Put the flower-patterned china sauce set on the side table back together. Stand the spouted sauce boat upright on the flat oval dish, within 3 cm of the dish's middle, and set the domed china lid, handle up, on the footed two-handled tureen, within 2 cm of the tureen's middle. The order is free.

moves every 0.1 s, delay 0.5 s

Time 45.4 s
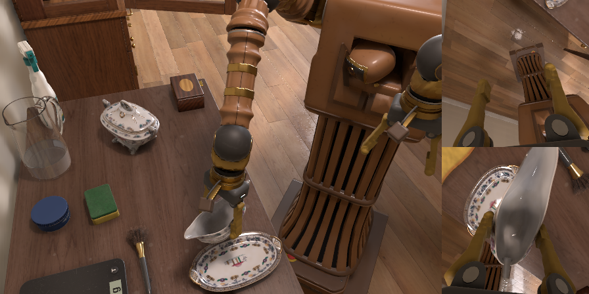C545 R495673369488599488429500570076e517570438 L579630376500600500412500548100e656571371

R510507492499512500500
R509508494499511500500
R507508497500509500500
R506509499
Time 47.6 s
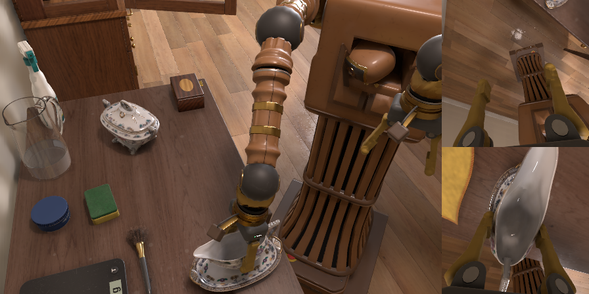C545 R504683358485599494461500592076e527586428 L579630376500600500412500548100e656572371

R502500504
R502500504
R502500503
hold
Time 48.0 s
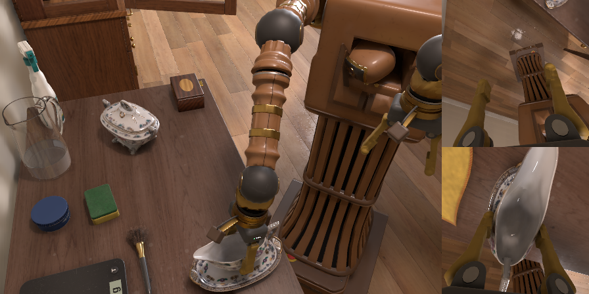C545 R504684358485599494461500592076e527587427 L579630376500600500412500548100e656572371

R502499503
R502499504
hold
R502499504
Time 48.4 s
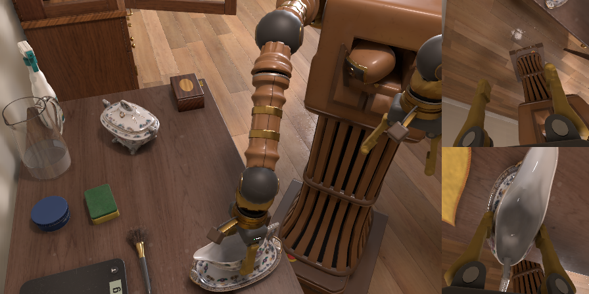C545 R504685358485599494461500592076e527587427 L579630376500600500412500548100e656572371

R501499503
hold
R501500502
R501500503
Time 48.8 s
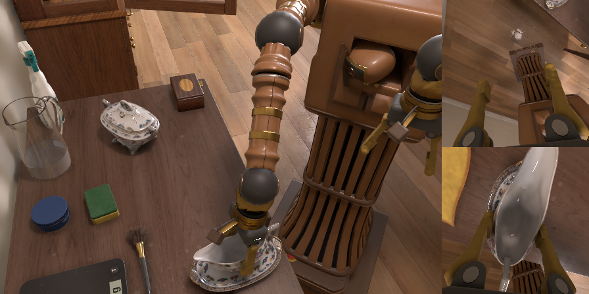C545 R504685358485599494461500592076e527588427 L579630376500600500412500548100e656572371

R502498503 L501500501
hold
hold
L501499502
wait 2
